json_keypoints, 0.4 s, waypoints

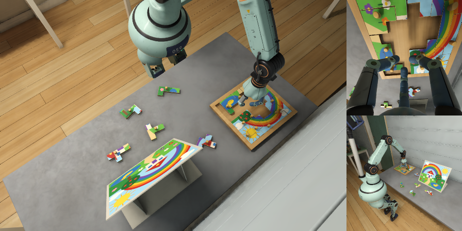R 511 13 79, 0 -1 -100, 79 -61 1, 25, tips 0 -21 147, 18 11 146, -18 10 147. Base. Camera 679 -517 932, -34 25 -91, 63 78 -2
{"arm": {"points": [510.8, 13.7, 199.1, 493.2, 26.4, 78.9, 529.1, -1.1, 79.2], "thumb": [0.0, -20.6, 146.9], "index": [17.7, 10.6, 146.4], "middle": [-18.0, 10.1, 146.7]}, "base": [0.0, 0.0, 0.000]}

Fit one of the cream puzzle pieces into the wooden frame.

{"arm": {"points": [437.4, -124.2, 199.1, 419.8, -111.0, 79.0, 455.1, -139.8, 79.3], "index": [18.6, 10.9, 146.4], "middle": [-18.1, 10.2, 146.6]}, "base": [0.0, -0.2, 0.000]}
